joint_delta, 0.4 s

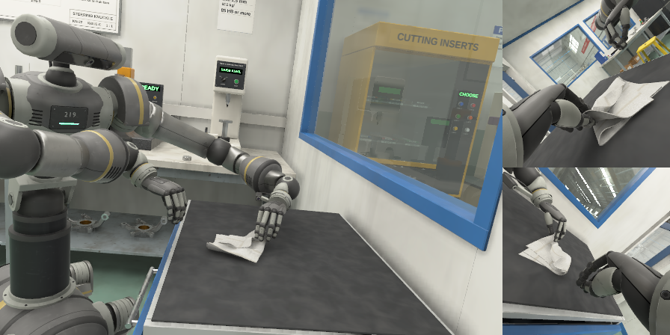R joints 104 7 -104 125 -161 94 -78, 501 138 78, 35 13 -93, 87 32 37, 0, tips 12 43 102, 21 40 103, 2 40 105, -10 42 102, -23 44 92. L joints 57 64 -44 78 142 -63 -89, 619 314 33, 19 -51 -84, -29 79 -54, 0, tips 13 -34 106, 18 -46 107, 5 -45 107, -11 -38 102, -23 -40 92. Torso joints 191. Camera 1139 -380 383, -63 75 -20, 75 65 12

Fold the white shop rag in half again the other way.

R498500498498499498501501t497496501i500499499m500501501r500500500l500500500 L536534459567468560572501t506459476i497524488m499515492r500500500l500500500 T501
